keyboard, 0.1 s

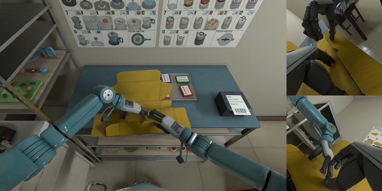R 44 554 292, -63 57 54, -47 -82 32, 34, tips 14 22 124, 21 72 125, 4 71 125. L -46 605 336, 1 100 8, -100 2 -5, 91, tips 15 6 124, 21 -99 126, 4 -100 125. Base. Head 0 52. Camera 621, 0 79 62, 100 0 0

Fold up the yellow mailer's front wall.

R> r2 s4 z9 L> x15
